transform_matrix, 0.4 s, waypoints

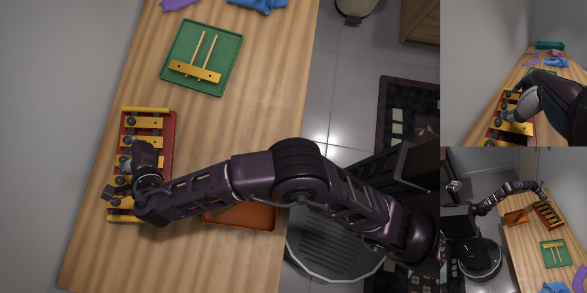R 137 -749 214, 8 -67 -74, -98 -18 6, 27, tips 12 12 105, 12 67 105, 5 37 63, -8 33 55, -18 34 49. Base. Camera 195 -478 892, -23 -10 -97, -38 93 -1
matrix: 0.173 -0.982 0.078 0.137 -0.724 -0.180 -0.666 -0.749 0.668 0.059 -0.742 0.214; gripper: 0.027; thumb: 0.012 0.012 0.105; index: 0.012 0.067 0.105; middle: 0.005 0.037 0.063; ring: -0.008 0.033 0.055; little: -0.018 0.034 0.049
base: 0.000 0.000 0.000

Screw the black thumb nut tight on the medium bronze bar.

done
